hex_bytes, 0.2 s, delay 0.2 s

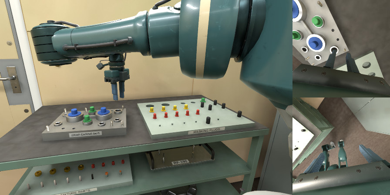R 583 44 437, 0 100 0, 94 0 -35, 110. L -126 194 668, 0 100 0, 54 0 84, 31. Base. Camera 292, 0 29 96, 100 1 0

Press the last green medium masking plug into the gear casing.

80080080080080080000068E9CF7FD800800800B6B800800800
